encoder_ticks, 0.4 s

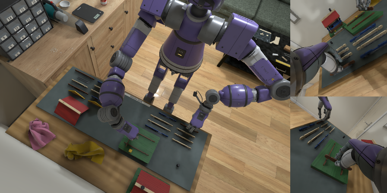R joints 58 14 -38 59 73 -78 -70, 516 -32 77, 0 8 -100, 0 100 8, 0, tips 15 39 124, 24 52 126, 6 53 125, -10 42 56. L joints 38 74 -79 135 -5 -60 90, 302 237 51, 6 0 -100, -100 -1 -6, 13, tips 15 -33 125, 23 -61 126, 6 -60 125, -10 -40 66. Torso joints 521. Base. Camera 739 54 970, -46 -13 -88, -45 89 11
2711,2202,1619,2719,2884,1160,1250,0,15,39,124,24,52,126,6,53,125,-10,42,56,2479,2895,1149,3581,1994,1364,3068,13,15,-33,125,23,-61,126,6,-60,125,-10,-40,66,521,0,0,2048

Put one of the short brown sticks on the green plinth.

2709,2198,1619,2710,2882,1168,1240,0,16,50,120,22,46,123,5,47,122,-10,42,56,2478,2896,1149,3581,1994,1365,3069,12,15,-33,125,24,-61,125,6,-61,125,-10,-40,65,521,0,0,2048
